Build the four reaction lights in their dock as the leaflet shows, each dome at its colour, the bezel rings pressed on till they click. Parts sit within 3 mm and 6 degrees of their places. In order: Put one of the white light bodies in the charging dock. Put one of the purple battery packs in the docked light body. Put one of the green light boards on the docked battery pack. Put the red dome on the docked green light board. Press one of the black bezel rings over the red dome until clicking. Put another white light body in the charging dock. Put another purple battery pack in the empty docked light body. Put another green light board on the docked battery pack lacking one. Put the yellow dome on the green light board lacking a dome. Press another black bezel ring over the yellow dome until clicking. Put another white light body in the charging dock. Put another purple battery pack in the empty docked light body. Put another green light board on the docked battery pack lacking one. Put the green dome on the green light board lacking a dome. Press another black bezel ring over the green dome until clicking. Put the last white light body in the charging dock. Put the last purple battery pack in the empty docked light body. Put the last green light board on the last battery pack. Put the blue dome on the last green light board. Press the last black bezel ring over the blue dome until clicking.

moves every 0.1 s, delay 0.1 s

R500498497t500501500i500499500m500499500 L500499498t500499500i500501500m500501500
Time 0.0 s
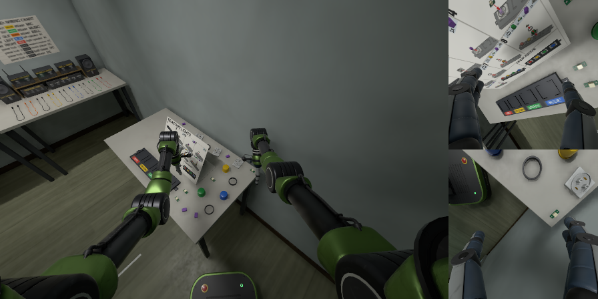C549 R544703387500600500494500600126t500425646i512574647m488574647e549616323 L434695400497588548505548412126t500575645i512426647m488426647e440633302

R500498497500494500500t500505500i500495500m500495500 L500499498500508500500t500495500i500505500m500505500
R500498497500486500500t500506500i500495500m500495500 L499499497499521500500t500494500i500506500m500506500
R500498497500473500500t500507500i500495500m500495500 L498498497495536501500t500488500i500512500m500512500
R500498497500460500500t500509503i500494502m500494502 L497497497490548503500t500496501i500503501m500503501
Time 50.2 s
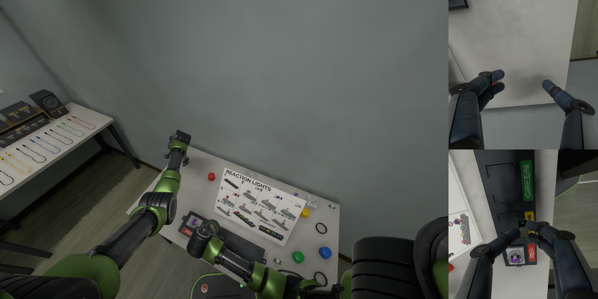C549 R486717302500600501456501410009t500487645i512513646m488513646e556657243 L434695401500600500421500561062t500540645i512461646m488461646e447632301

B547521499
B543519499
B537516499
B530513499
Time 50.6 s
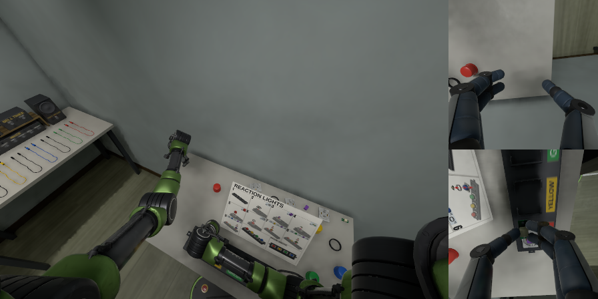C549 R486717301500600500456500410009t500487645i512513646m488513646e556657243 L434695400500600500421500561062t500540645i512461646m488461646e447632300

B522509499
B514506500
hold
hold
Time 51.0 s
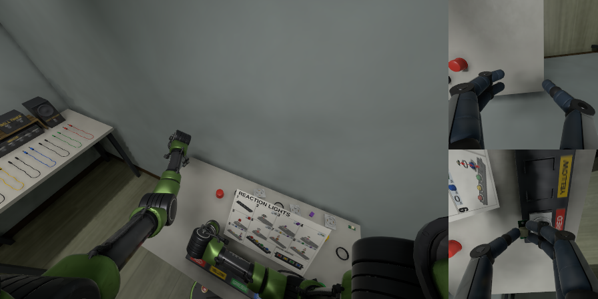C549 R486717301500600500456500410009t500487645i512513646m488513646e556657244 L434695400500600500421500561062t500540645i512461646m488461646e447633301

hold
R490501494498500501500t500503499i500496498m500496498
R478504492496501501500
R469513488495501502500
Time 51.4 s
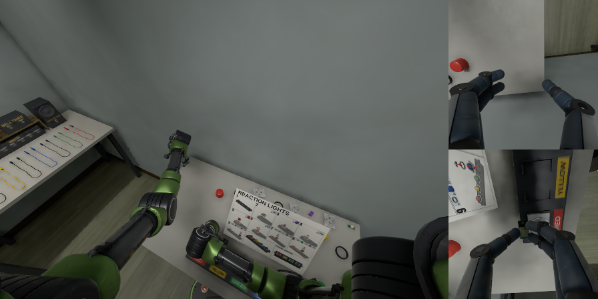C549 R485717302500600500456500410009t500487645i512513646m488513646e554657247 L434694401500600500421500561062t500540645i512461646m488461646e445632304

R467522485495501502500
R475527487
R485526490
R494519494
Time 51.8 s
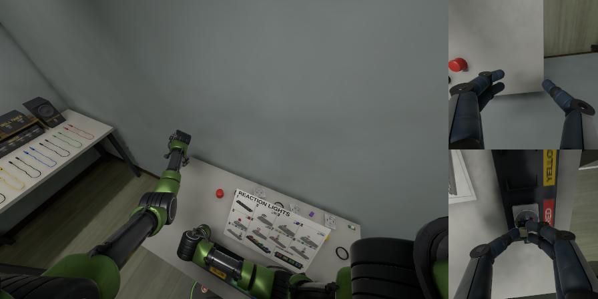C549 R475724296498600495455495411008t500487645i512512646m488513646e548657249 L434695401500600500421500561062t500540645i512461646m488461646e446632303

hold
hold
hold
hold
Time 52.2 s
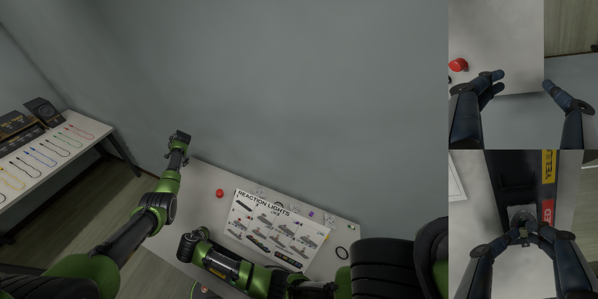C549 R473728296498600495455494411008t500487645i512512646m488512646e545657250 L434695401500600500421500561062t500540645i512461646m488461646e446632303

hold
hold
R500504498
R500508497501500499500
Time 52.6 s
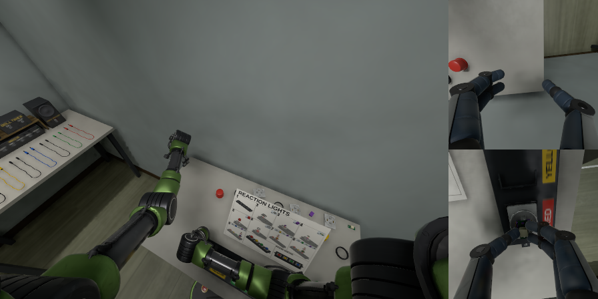C549 R474728296498600495455494411008t500487645i512512646m488512646e546657250 L434695401500600500421500561062t500540645i512461646m488461646e446632303

R499508497
hold
hold
hold
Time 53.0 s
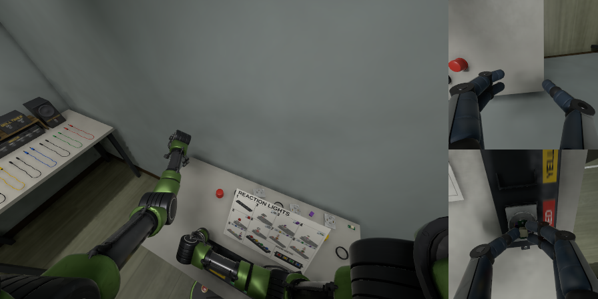C549 R473730295499600495455495411008t500487645i512512646m488512646e545657250 L434695401500600500421500561062t500540645i512461646m488461646e446632303

hold
hold
R501500499
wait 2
R501501499
R501502499t500503499i500498499m500498499
Rt500501500i500499500m500499500
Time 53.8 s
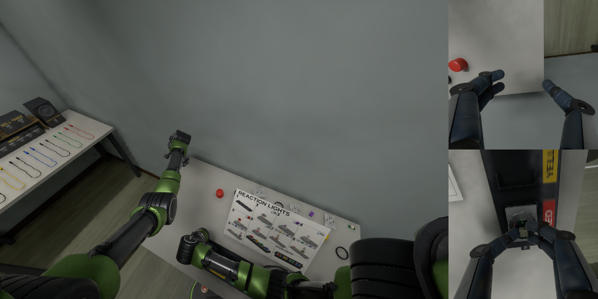C549 R473731295499600495455495411008t500487645i512512646m488512646e545657250 L434695401500600500421500561062t500540645i512461646m488461646e446632303

R500501499t500499500i500501500m500501500
Rt500498500i500502500m500502500
Rt500496500i500503500m500503500
Ri500503500m500503500
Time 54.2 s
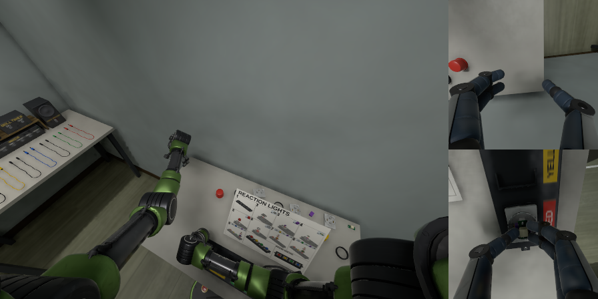C549 R473731295499600495455495411012t500485645i512514646m488514646e544657250 L434695401500600500421500561062t500540645i512461646m488461646e446632303

Ri500503500
Rt500498500m500502500
R501497499500501500500i500502500
R504485500
R509470503500502500500t500498500i500502500m500502500
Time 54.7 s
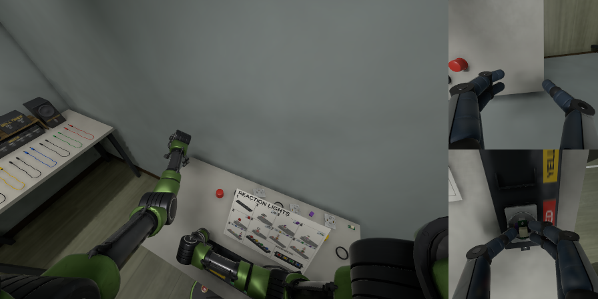C549 R473731295499600495455495411019t500481645i512517646m488517646e544657250 L434695401500600500421500561062t500540645i512461646m488461646e446632303

R523456509501503500500
R538448516502505500500t500495500i500505500m500505500
R551444521503507500500
R559442523503509500500t500496500i500505500m500505500 L503499497500501500500
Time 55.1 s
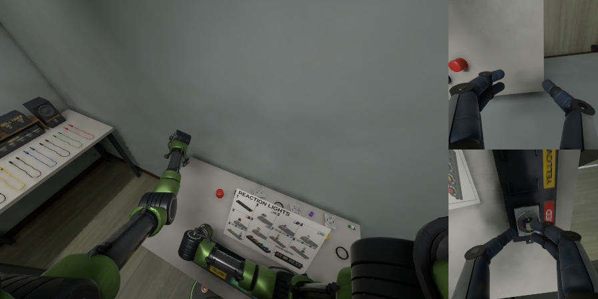C549 R479720298498600496452496412024t500479645i512520646m488520646e550657248 L434695401500600500421500561062t500540645i512461646m488461646e446632303

R564442524503509499500t500496500i500505500m500505500 L514499492500506500500
R566443525503510499500t500495500i500505500m500505500 L529500484500513500500
R567443526503510499500t500495500i500505500m500505500 L549502474500522500500
R567444527503510498500t500496500i500504500m500504500 L564504465500529500500
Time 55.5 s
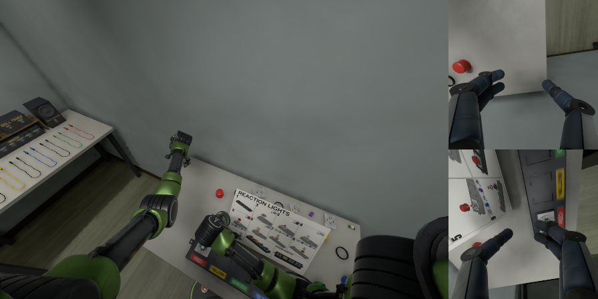C549 R498701306498600499444498417035t500473645i512526646m488526646e559657243 L437695399500600500424500566062t500540645i512461646m488461646e447634301

R568445528503511498500t500495500i500505500m500506500 L574508460500534500500
R569447529503512498500t500496500i500504500 L578513458500535500500
R571451530502513498500t500494500i500506500m500506500 L579520459500535500500
R571456533502514498500 L577527460500534499500
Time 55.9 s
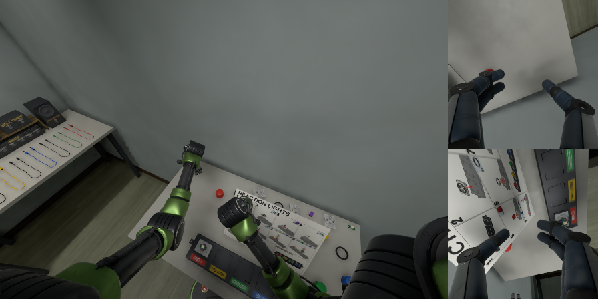C549 R519684316498600502435501424046t500468645i512531646m488532646e561657239 L459697388499600500451500587062t500540645i512461646m488461646e453644287

R574463536501515498500t500493500i500508500m500507500 L573540463500532499500
R577472539500516499500t500496500i500504500m500504500 L565553466500529499500
R579485541499517500500t500493500i500507500m500507500 L551563473500522499500
R579499542498518500500 L536566480500516499500
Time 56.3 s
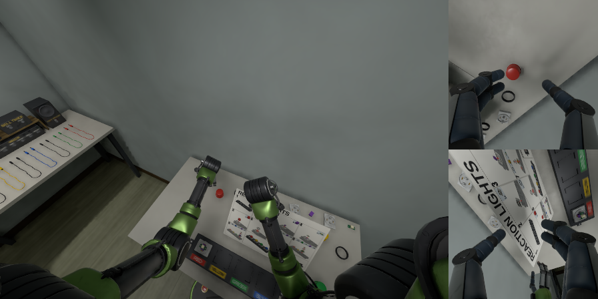C549 R542671328499600503423501436060t500461645i512538646m488538646e555657243 L483709377499600500485500599062t500540645i512461646m488461646e457648278

R577516539498518500500 L520557489
R575531535499517499500 L509544495500505499500
R571546528499516499500 L502527498
R566557523500514499500
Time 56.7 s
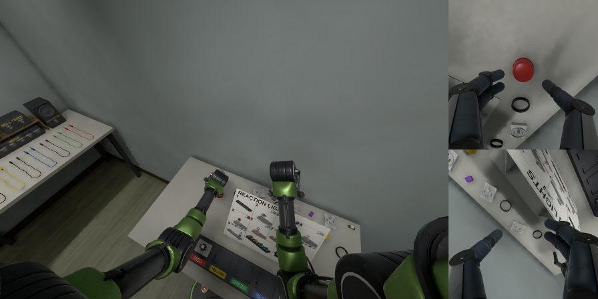C549 R566674340498600501413499452069t500456645i512542646m488542646e554657254 L492728372499600500499500600062t500540645i512461646m488461646e460648277

R562564518500513499500 L499504499
R558568515500513498500
R553566513501512498500
R546562511501510498500
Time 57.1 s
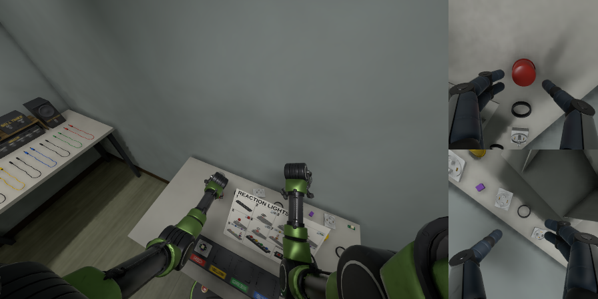C549 R587693348498600500406498465069t500456645i512543646m488543646e556656259 L492731371500600500500500600062t500540645i512461646m488461646e460647278

R535552508501507499500
R523541504500505499500
R512526501
R505513500
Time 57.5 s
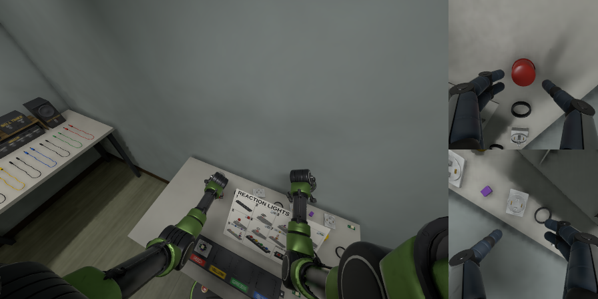C549 R600711351499600500403499474069t500456645i512543646m488543646e558656263 L492732371500600500500500600062t500540645i512461646m488461646e460647278

hold
hold
hold
hold
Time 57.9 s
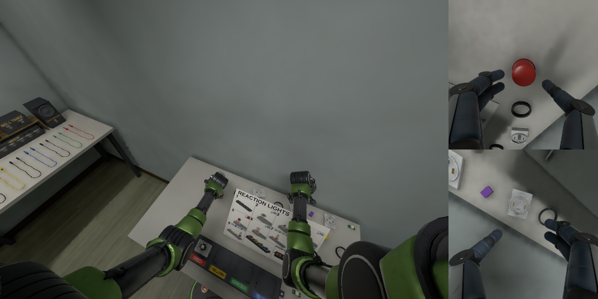C549 R601715351500600500403500476069t500456645i512543646m488543646e559655264 L492732372500600500500500600062t500540645i512461646m488461646e460647278

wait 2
R498498499 L498500500
L497500500
hold
R499499499 L498499500
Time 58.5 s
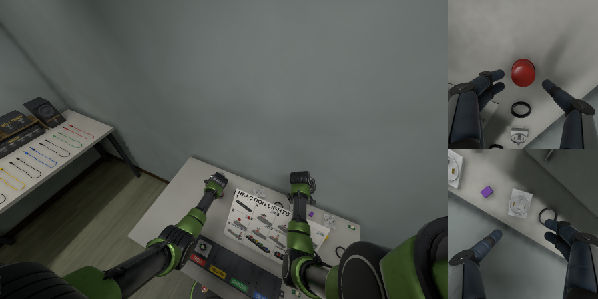C549 R601714351500600500403500476069t500456645i512543646m488543646e559655264 L492732372500600500500500600062t500540645i512461646m488461646e460647279

hold
hold
hold
L500511500
L501521501
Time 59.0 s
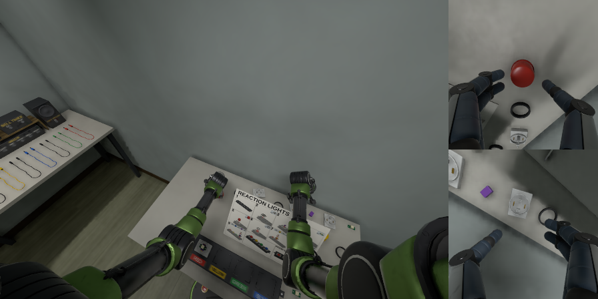C549 R601714351500600500403500476069t500456645i512543646m488543646e559655264 L492732372500600500500500600062t500540645i512461646m488461646e460647279

L501525501
L501522501t500496500i500504500m500504500
L500514499t500488500i500512500m500512500
Lt500488500i500512500m500512500
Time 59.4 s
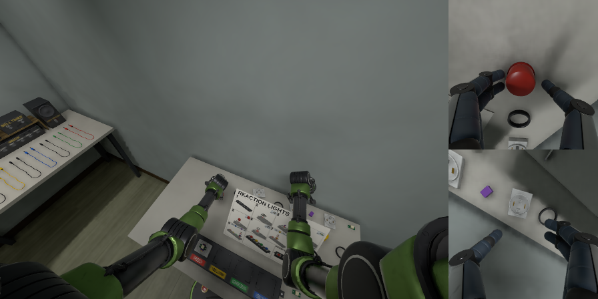C549 R601714351500600500403500476069t500456645i512543646m488543646e559655264 L492739373500600500500500600058t500538646i512463646m488463646e462644283

Lt500497500i500502500m500502500
Lt500494498i500505499m500505499
Lt500490497i500508498m500507498
L499497499t500489497i500509498m500509498
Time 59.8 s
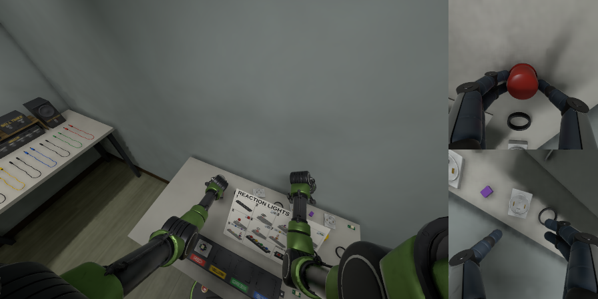C549 R601714351500600500403500476069t500456645i512543646m488543646e559655264 L492740373500600500500500600043t500530645i512470646m488471646e463643285

L499487498i500509499
L498474494m500507499
L496464484501499500500i500509498
L493457472
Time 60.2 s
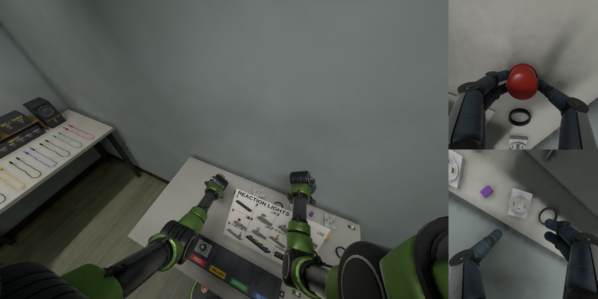C549 R601715351500600500403500476069t500456645i512543646m488543646e559655264 L492736372500600500500500600039t500528644i512471647m488473646e461645282

L489459456500497500500
L485463443
L483471432499496500500
L483477427499496500500
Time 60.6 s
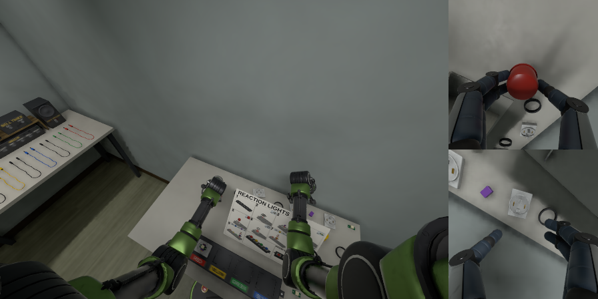C549 R601714351500600500403500476069t500456645i512543646m488543646e559655264 L489723359500600501498499600039t500528644i512472646m488473646e455653265

L483484423499495500500
L482489422499495500500
L482493425500495500500
L483495431500496500500
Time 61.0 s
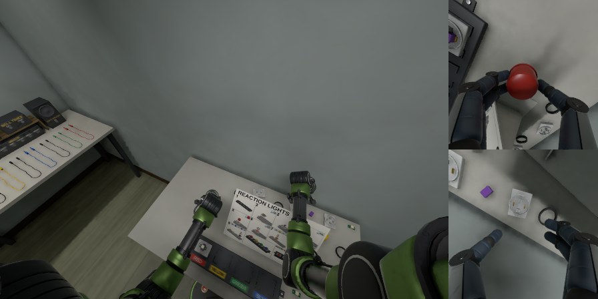C549 R601714351500600500403500476069t500456645i512543646m488543646e559655264 L484718335500600501492499600039t500528644i512472646m488473646e445657243

L487498444500497500500
L490500458499497500500
L494500475
L497500487
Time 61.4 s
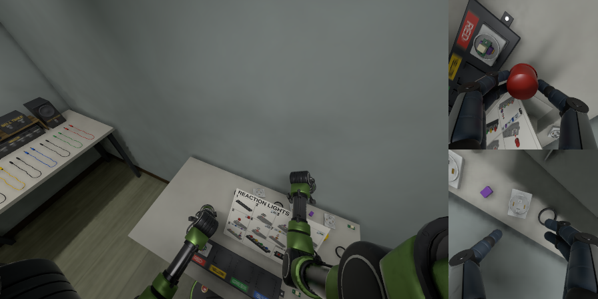C549 R601714352500600500403500476069t500456645i512543646m488543646e559655265 L480718318500600501489499599039t500528644i512472646m488473646e436656228

hold
hold
hold
hold
hold
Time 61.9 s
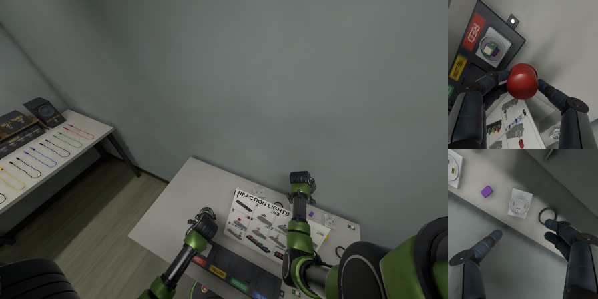C549 R601714352500600500403500476069t500456645i512543646m488543646e559655265 L480718315500600500488500599039t500528644i512472646m488473646e434656226

hold
L500500498
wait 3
L500499499
R500494499e500495500 L500494499e500495501
R500486499e500487500 L500487499e500487501
R500479499e500480500 L500480499e500480500
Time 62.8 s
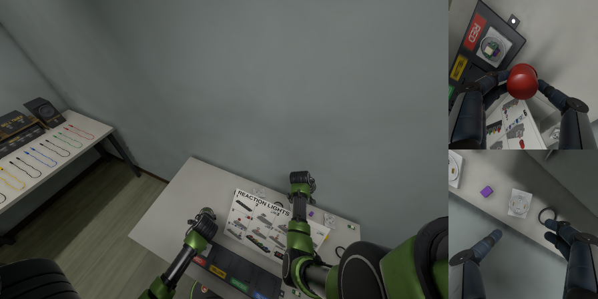C549 R601714352500600500403500476069t500456645i512543646m488543646e559655265 L480718315500600500488500599039t500528644i512472646m488473646e434656226

R499478499e500478500 L499479499e500478500
R499484499e500483500 L499484499e500483500
R499491499
hold
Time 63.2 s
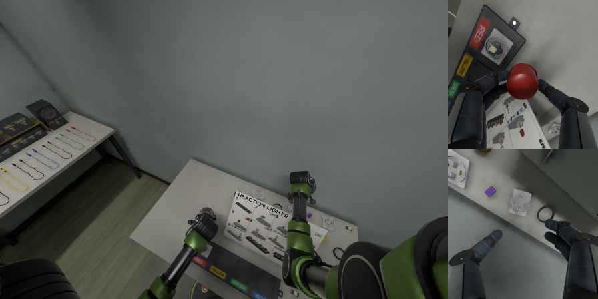C549 R601714352500600500403500476069t500456645i512543646m488543646e559655265 L480718315500600500488500599039t500528644i512472646m488473646e434656226

hold
hold
L496499488
L492501476499499500500
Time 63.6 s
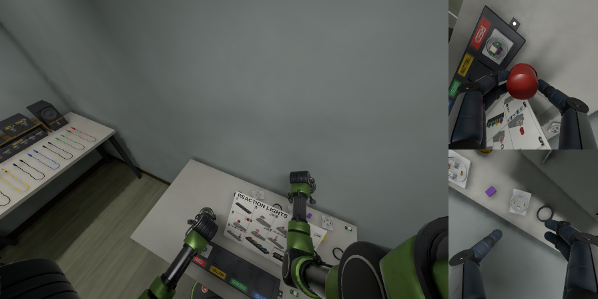C549 R601714352500600500403500476069t500456645i512543646m488543646e559655265 L480718315500600500488500599039t500528644i512472646m488473646e434656226

L486507460498497500500
L482515450497496501500
L482525453
L486533462499497500500
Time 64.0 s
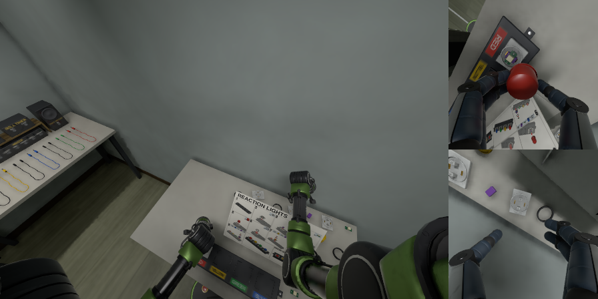C549 R601714352500600500403500476069t500456645i512543646m488543646e559655265 L476720305500600498486502599039t500528644i512472646m488473646e428654219

L491534476
L496530487
L498520494
hold
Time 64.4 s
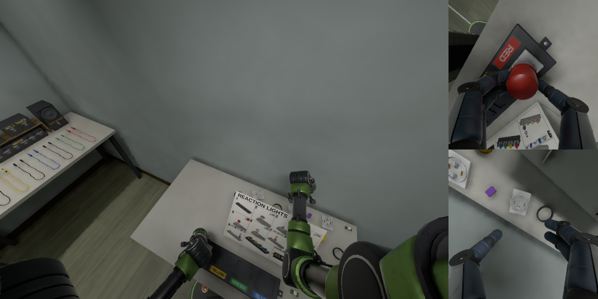C549 R601714352500600500403500476069t500456645i512543646m488543646e559655265 L473731296500600497483503599039t500528644i512472646m488473646e424652215

hold
L500500499
hold
hold
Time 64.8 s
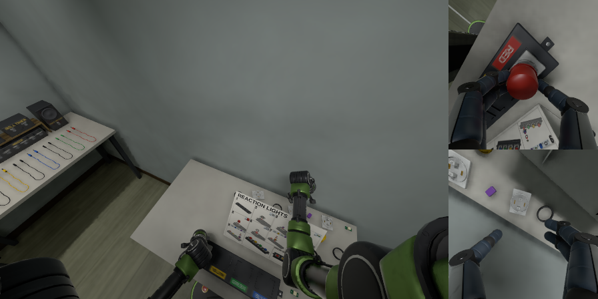C549 R601714352500600500403500476069t500456645i512543646m488543646e559655265 L473733295500600497483503599039t500528644i512472646m488473646e423652215

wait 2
L500500500
Lt500492499i500509498m500507498
hold
L500499499
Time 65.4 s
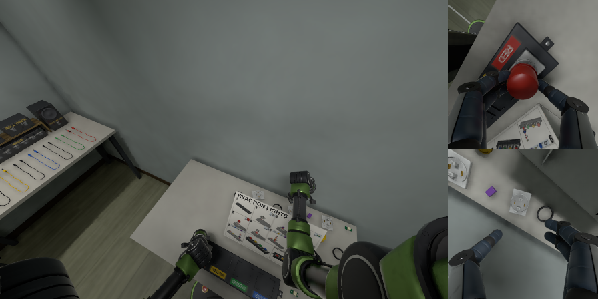C549 R601714352500600500403500476069t500456645i512543646m488543646e559655265 L473733296500600497483503598039t500529645i512472646m488473646e424652215

hold
hold
L501504500500500501500
L501508501501500502500
L501508502
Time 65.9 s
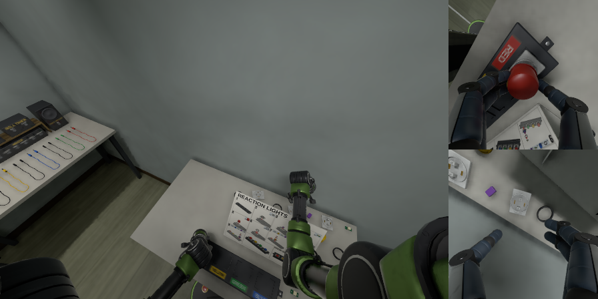C549 R601714352500600500403500476069t500456645i512543646m488543646e559655265 L473733296500600497483503598039t500529645i512472646m488473646e424652216

hold
hold
L500500499
hold
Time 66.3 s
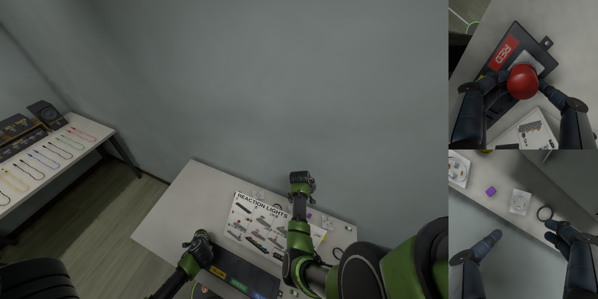C549 R601714352500600500403500476069t500456645i512543646m488543646e559655265 L473735296498600498483501599039t500529645i512472646m488473646e424652217

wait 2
L500508499500500501500
L500516499501500501500
L500516499
hold
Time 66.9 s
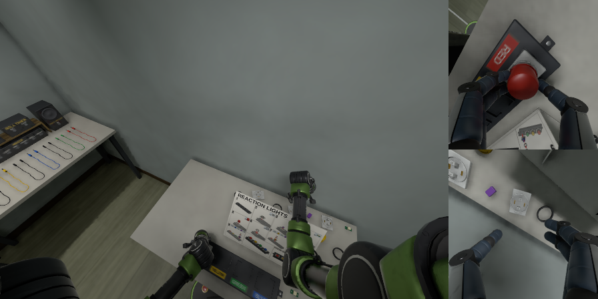C549 R601714352500600500403500476069t500456645i512543646m488543646e559655265 L473738296497600499483501599039t500529645i512472646m488473646e425653218

hold
hold
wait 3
L500501499t500495499i500504499m500503499
L500502499t500501500i500501500m500501500
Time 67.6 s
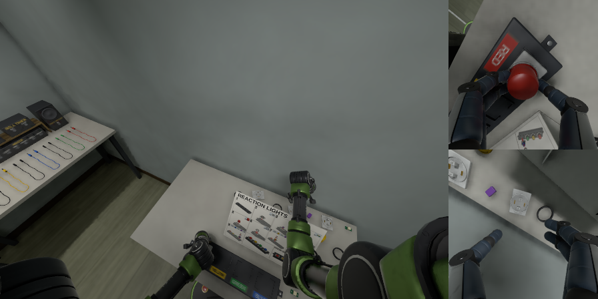C549 R601714352500600500403500476069t500456645i512543646m488543646e559655265 L473740296497600499483501599039t500529645i512472646m488473646e425653218

Lt500502500i500498500m500499500
Lt500503500i500497500m500497500
Lt500503500i500496500m500496500
R499499499501501500500 L500497499t500506500i500493500m500492500
